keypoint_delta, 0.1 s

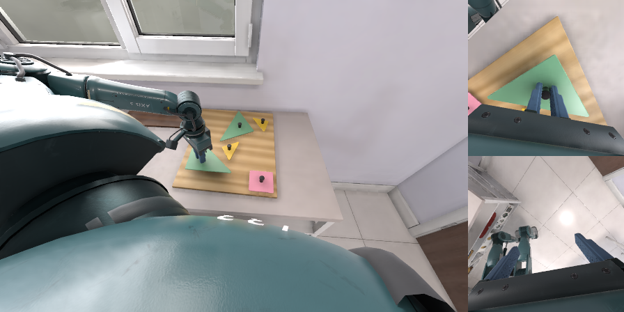R 461 216 -126, 0 100 0, 77 0 -64, 110. L -119 464 384, 0 100 0, -63 0 78, 17. Base. Head 40 50. Camera 525, 0 77 64, 100 0 0

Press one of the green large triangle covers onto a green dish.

R500500500 L483485504510500487490500513 B500500500
